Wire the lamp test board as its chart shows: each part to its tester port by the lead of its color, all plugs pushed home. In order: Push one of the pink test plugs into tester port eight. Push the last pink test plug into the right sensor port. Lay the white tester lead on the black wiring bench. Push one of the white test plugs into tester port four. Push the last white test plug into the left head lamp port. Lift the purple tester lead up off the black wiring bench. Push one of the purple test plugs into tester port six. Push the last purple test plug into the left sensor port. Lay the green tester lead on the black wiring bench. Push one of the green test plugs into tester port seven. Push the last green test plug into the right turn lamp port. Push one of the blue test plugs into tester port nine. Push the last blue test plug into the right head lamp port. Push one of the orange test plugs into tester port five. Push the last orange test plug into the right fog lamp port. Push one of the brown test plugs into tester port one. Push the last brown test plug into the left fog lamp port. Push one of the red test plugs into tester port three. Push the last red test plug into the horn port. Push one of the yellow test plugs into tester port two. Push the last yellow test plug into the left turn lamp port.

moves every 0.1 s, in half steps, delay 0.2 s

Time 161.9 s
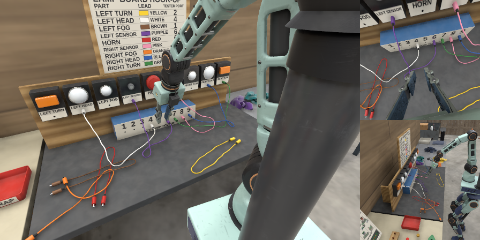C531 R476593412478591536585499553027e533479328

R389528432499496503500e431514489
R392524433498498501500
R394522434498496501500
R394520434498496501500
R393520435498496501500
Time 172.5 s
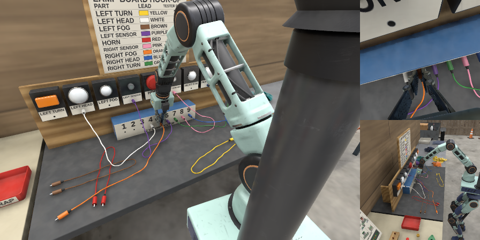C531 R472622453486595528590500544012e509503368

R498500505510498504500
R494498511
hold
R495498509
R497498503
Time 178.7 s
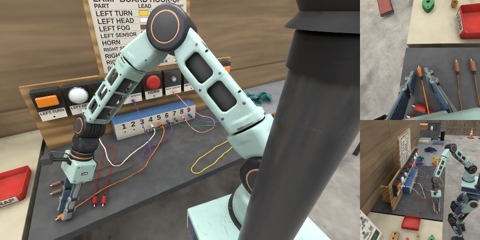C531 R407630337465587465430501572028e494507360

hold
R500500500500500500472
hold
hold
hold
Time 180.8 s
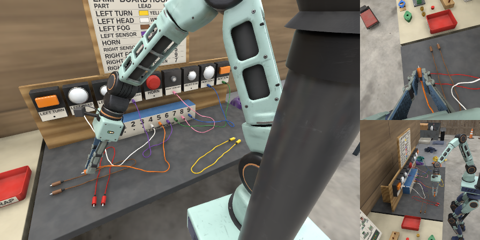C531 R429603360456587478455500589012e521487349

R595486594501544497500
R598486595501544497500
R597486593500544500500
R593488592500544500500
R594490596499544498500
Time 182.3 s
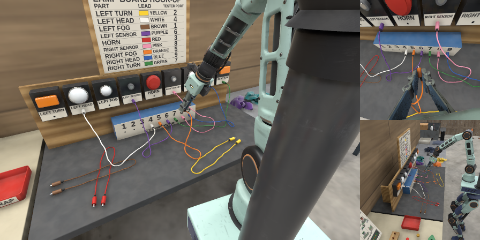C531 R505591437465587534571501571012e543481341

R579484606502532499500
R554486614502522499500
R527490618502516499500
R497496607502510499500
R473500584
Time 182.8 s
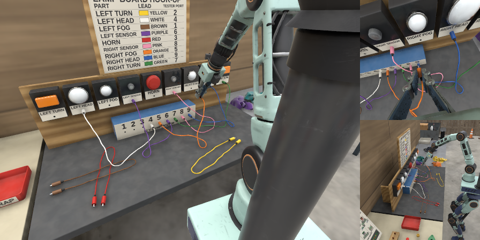C531 R524588466476587543588501548012e543486355

R471498552
R484498526
R492498507
hold
hold
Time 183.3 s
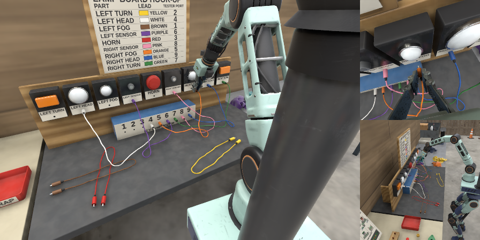C531 R520587482478587544589500545012e539495369

hold
R497502508
R494502517
R492502518
R491500516
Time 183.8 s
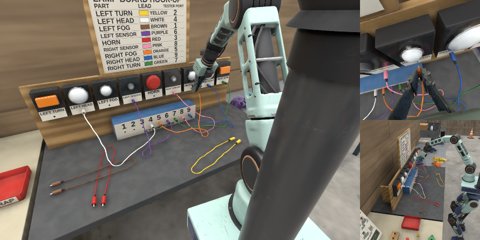C531 R520587483478587544589500545012e539495370

R493500516
R493502516
R492502518
R491502521
R490502519
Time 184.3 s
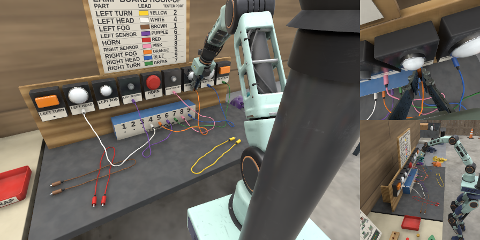C531 R518588487478587543589500545012e538498374

hold
R498500505
R500500500
hold
R500500500
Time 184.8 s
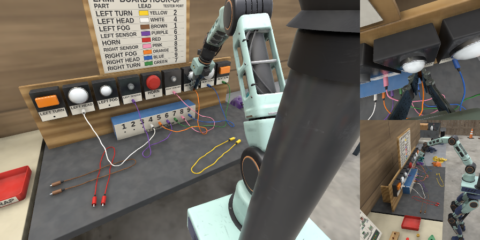C531 R517588488478587543589500545012e537499375

hold
hold
R501500497
hold
R503500497
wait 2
R501500497497500499515
hold
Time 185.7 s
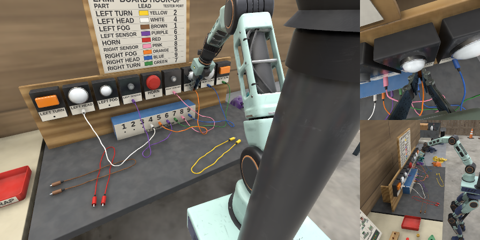C531 R517588488478587544589500545012e538498374

R500500500500500500500
hold
hold
hold
hold
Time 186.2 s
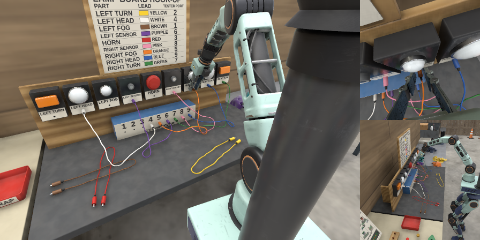C531 R517588488478587544589500545027e537499374

hold
R502492495
R506480487
R518460463
R531446438
R546452411500494500500
R553472395498488501500
R542490384497484499500
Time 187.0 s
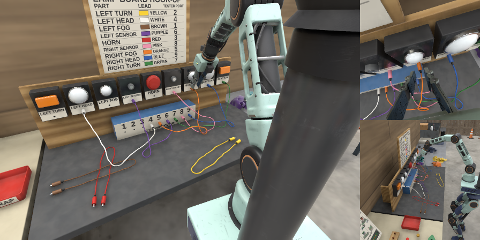C531 R521580480478587544589500545027e540492365

R519502379497478499500
R478512384497470499500
R440520397496464500500
R406524415495462498500
R388524430497464497500
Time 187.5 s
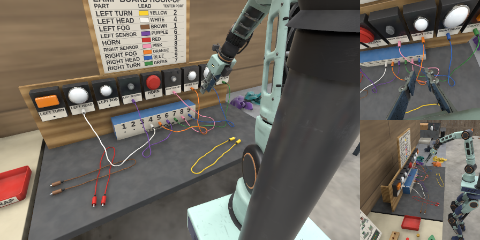C531 R528577449471587540580499560027e546481341

R382526435497462499500
R382524437496462500500
R381524439497462499500
R384526441497464499500
R385524438498464501500
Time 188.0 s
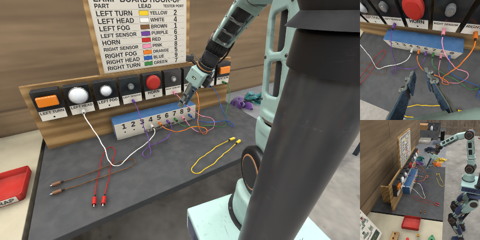C531 R500584429461588526555500584027e543480336

R384524436498464501500
R382526437500464500500
R383526439500464500500
R388524441500464500500
R387522442500464500500
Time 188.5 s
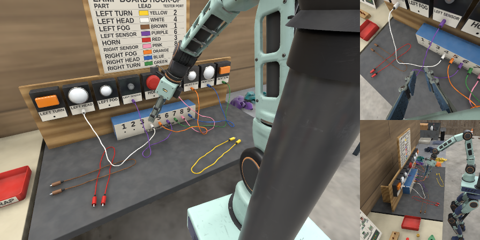C531 R468591412456589511523500597027e537481341

R385522442500464500500
R384522441500464500500e441528536
R387524442500466500500
R386526440500466500500
R387528444500468500500
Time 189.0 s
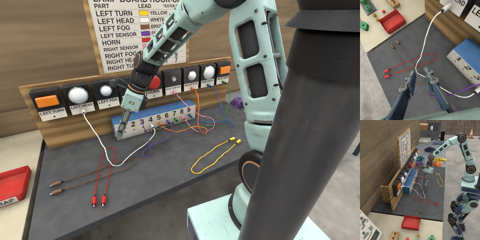C531 R437597396456590495489500599027e524487351

R387530442500470500500
R388534441500474500500
R396542444501480502500
R410556452501488502500
R428566460501494502500
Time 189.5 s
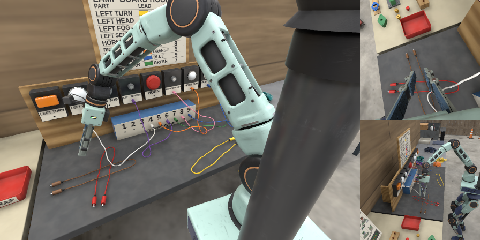C531 R406605379461591482460501592027e503500359

R454552477
R477532492
R494512500
R501502502501500502500
hold
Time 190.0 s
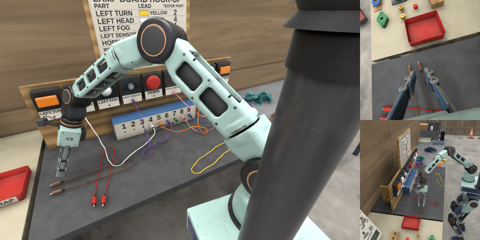C531 R389619370462590480454501589027e488513360

hold
hold
hold
R497508499
R492516497
R487530494500498500500
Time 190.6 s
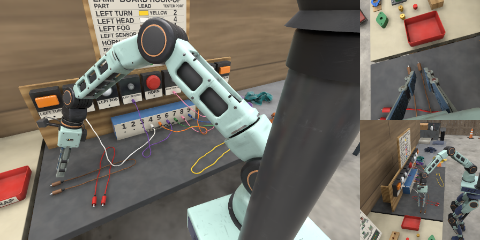C531 R389619370462590480454500589027e489513361

R484540493500496500500
R484542491
R484534491
R491520495
R496510500
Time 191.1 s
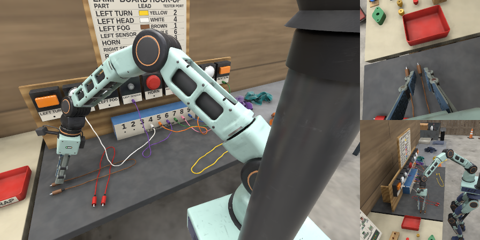C531 R386628369462590479452501588027e484519362

hold
hold
R500500500500500500472
hold
hold
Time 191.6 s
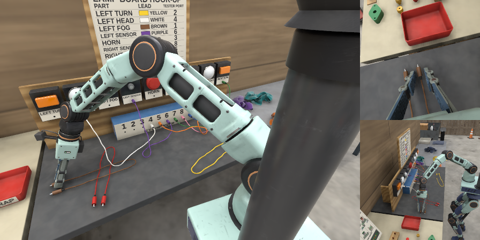C531 R384631368462590479452500588027e483521362

hold
hold
hold
hold
hold
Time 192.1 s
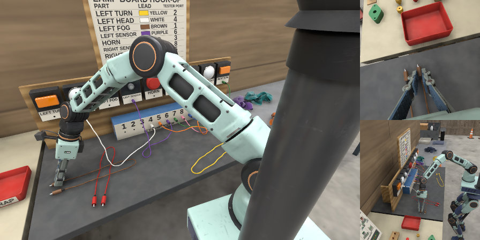C531 R384631368462590479452500588013e483521362

R499490498
R499478498
R501448502500504500500
R505422507500510500500
R526408518500524500500e537430464
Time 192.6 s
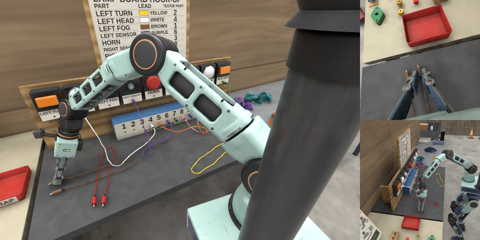C531 R384627368462590479453500588012e483520361

R552416527499538498500
R571438538500548500500
R580464546499552498500
R584486549499554498500
R586496550501554497500
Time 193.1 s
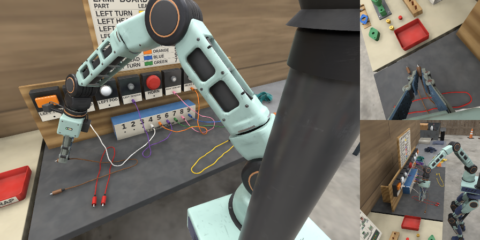C531 R397607375457590493483500599012e495502352

R586498550501554497500
R588494553499554498500
R585494550499552498500
R585498550501554497500
R581500552501554497500
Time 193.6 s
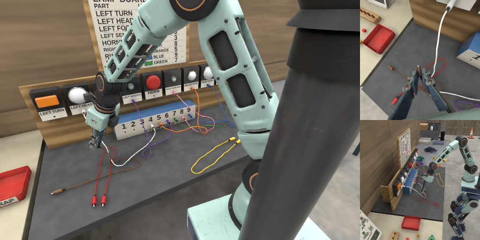C531 R420605389459590514534501594012e507490342

R574504557499554498500
R561518568499554498500
R546534579501554497500
R510550586502548499500
R483562588502538499500
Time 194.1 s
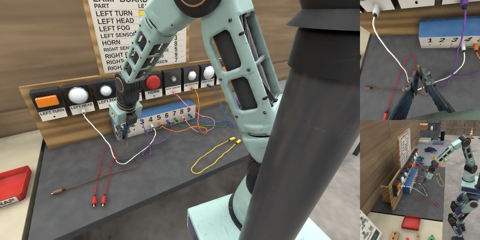C531 R439607405471591531576501565012e508487334

R472560576502522499500
R472550559502510499500
R480532536
R490516517
R496504506
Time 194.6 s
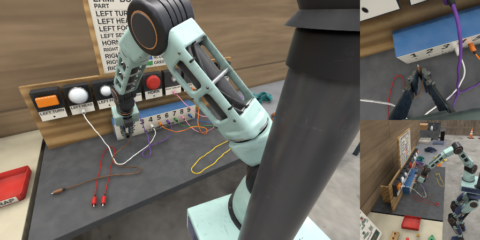C531 R435621425482591538590499544012e489502342

hold
hold
hold
R496502506
R492502512
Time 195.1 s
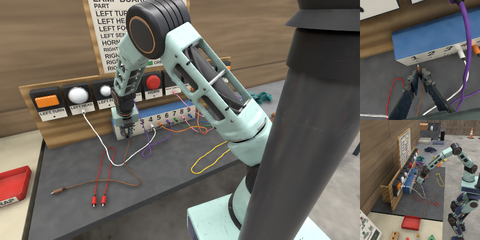C531 R434622426481590538589500545012e488504344

R491502514
R493500514
R493500516501500502500
R492498518
R491500521
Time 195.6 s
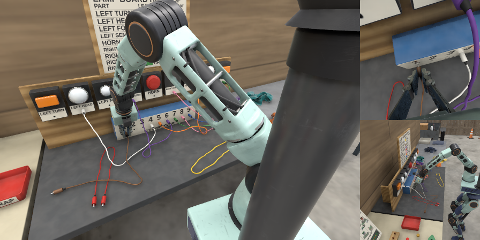C531 R433623429481591538589500545013e487505346

R489500522
R490500519
hold
R497500508
R499500503
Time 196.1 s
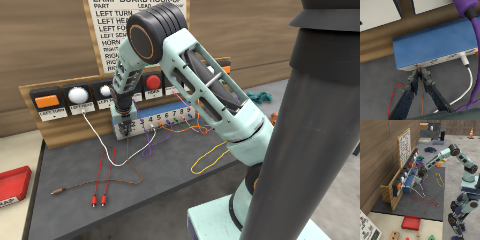C531 R432623431481591537589500545012e487507348

hold
R499500503
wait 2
R500500500
R501498497
hold
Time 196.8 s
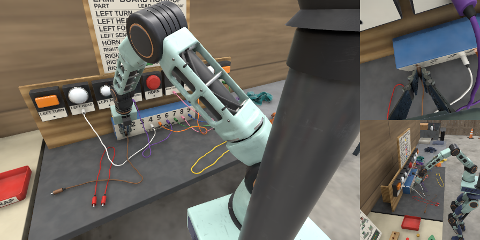C531 R432623431481590538589500545012e487506348

hold
R501498497500500500515
hold
hold
hold
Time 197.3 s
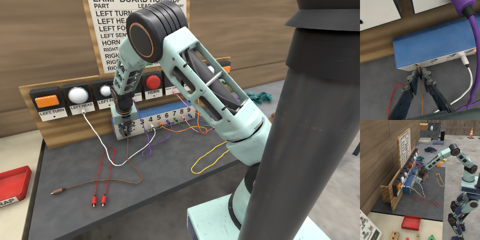C531 R432622431480590538589500545021e487506347

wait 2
R501494497
R504482490e504490483
R513456473500498500500
R523434454500494500500
R535434430500478500500
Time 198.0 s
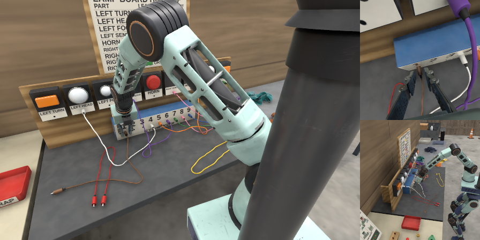C531 R432621430480590538589500545028e488505346

R543450412502462499500
R528466407502452499500
R505478410500446500500
R478492418500444500500
R457500424501444502500
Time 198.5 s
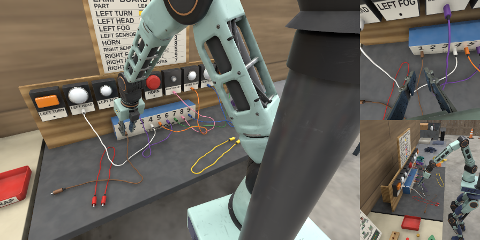C531 R441606410471589534575500566028e507488336

R442508430499444503500
R435514433499442503500
R432512437499442503500
R431510439499444503500
R429512440499444503500
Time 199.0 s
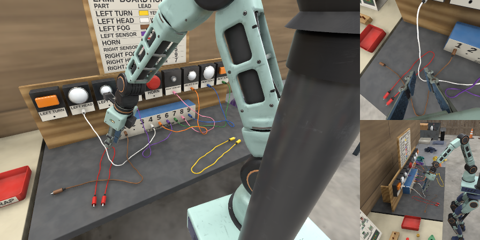C531 R430606390456589515532499595028e516487343

R429514440499444503500
R427518441498444505500e462542550
R425526441498446505500e453550549
R426540443499456503500
R431546446499468503500
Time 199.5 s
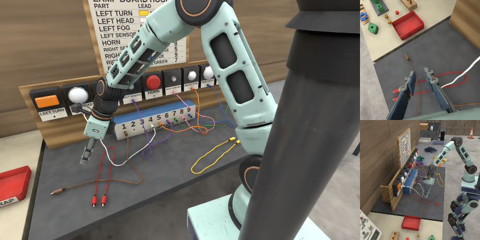C531 R411610374453588490479500598028e509495355

R452538461499484503500
R477522481
R493510494501500502500
hold
hold
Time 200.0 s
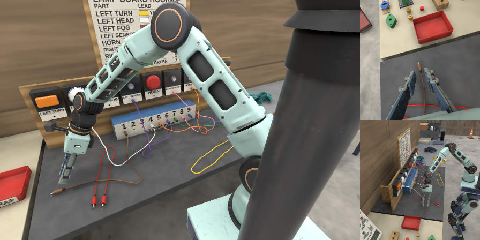C531 R396619362456587478455500589028e496507361

hold
R493510498
R487524494500498500500
R478540489
R476546488500498500500
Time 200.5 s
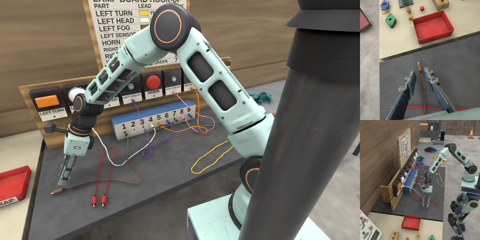C531 R396621362456587478455500589028e495508362

R481536490500498500500
R488518498
R496506500
hold
hold
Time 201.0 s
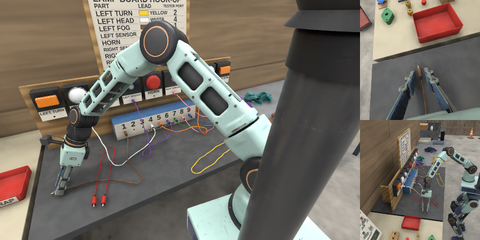C531 R391630360457587477453500589028e489515363

R502500499500500500472
hold
R500500500
hold
hold
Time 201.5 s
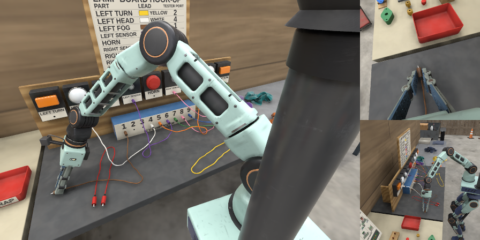C531 R391630359457587477454500589013e489515363

hold
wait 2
R500490500
R500474500
R501440502500506500500
R505410507500514500500
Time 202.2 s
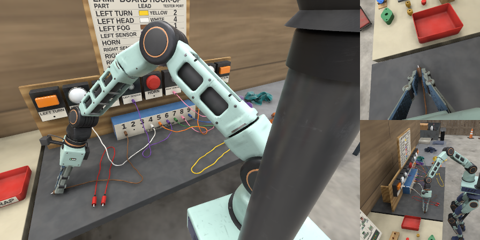C531 R391629359457587477454500589012e489515363

R520398524500530500500
R537404544500546500500
R548424561499556498500
R551448568499558498500
R551462574500560500500
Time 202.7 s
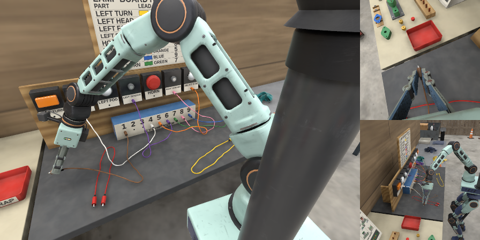C531 R395607365452587488475500597012e500499353

R554470576500558500500
R554474577501558497500
R556476581501558497500
R556476581501560497500
R556476581500560500500
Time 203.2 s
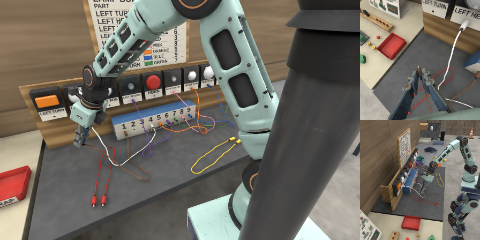C531 R409596384453587514529501596012e508489339

R549478580502558499500
R543478586501558497500
R529480600501556497500e449526490
R514484613502548499500
R490490610502532499500
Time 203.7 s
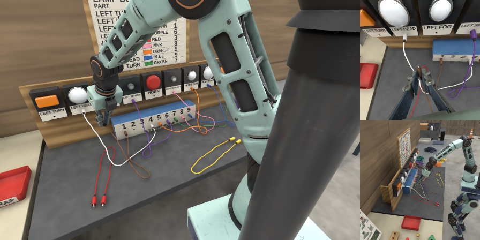C531 R423590407467587536575501566012e506488331

R474496592502516499500
R475500557
R485500527
R495500509
R499500503
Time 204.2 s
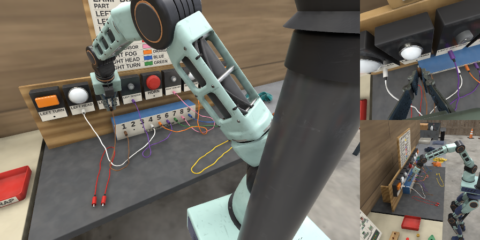C531 R420587432479588543589500545012e492499339

R500500500
hold
hold
hold
hold
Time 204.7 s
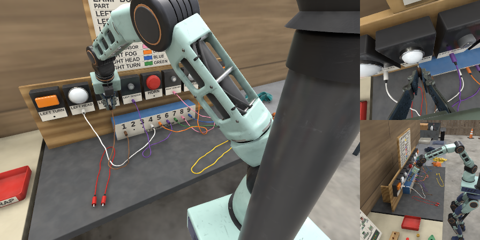C531 R420587433478587544589500545012e491499340

hold
R498500505
R497502510
R497502514
R495500515
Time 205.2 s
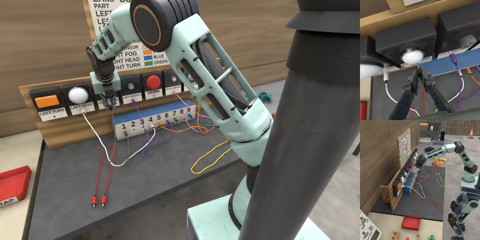C531 R419587434478587544589500545012e491500340

R493498514
R493500516
R491500521
R490500523
R491500521
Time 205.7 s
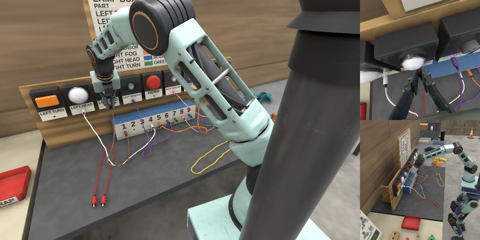C531 R418587436479588543589500545012e490502343

hold
R497500510
R500500504
hold
R500500504
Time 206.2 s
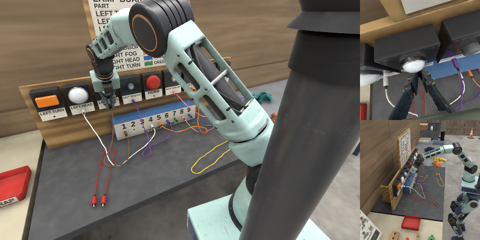C531 R418587437479588543589500545012e489503344

hold
hold
R501500502
R502500499
R504500499
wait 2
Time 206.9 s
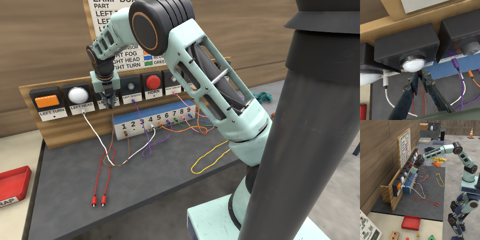C531 R418587437478587544589500545012e490502343

R502500499500500500515
hold
hold
hold
hold
